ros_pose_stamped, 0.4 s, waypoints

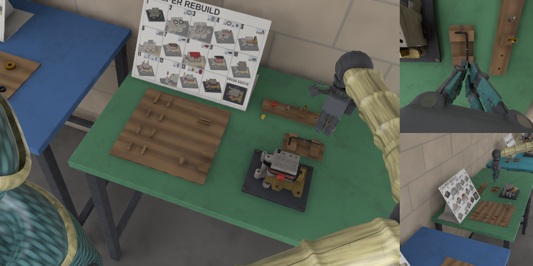R 836 -403 110, 1 -1 -100, 99 -13 1, 8. Base. Camera -6 -359 971, 57 24 -78, 46 -88 7
pose: {position: {x: 0.8357, y: -0.4026, z: 0.1096}, orientation: {x: 0.751, y: 0.660, z: 0.000, w: 0.009}}
gripper: {position: 0.0078}
base: {forward: 0.0000, left: 0.0000, turn_left: 0.000}

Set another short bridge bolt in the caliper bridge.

pose: {position: {x: 0.7342, y: -0.3819, z: 0.1335}, orientation: {x: 0.673, y: 0.740, z: -0.001, w: 0.002}}
gripper: {position: 0.0000}
base: {forward: -0.0001, left: 0.0000, turn_left: 0.000}
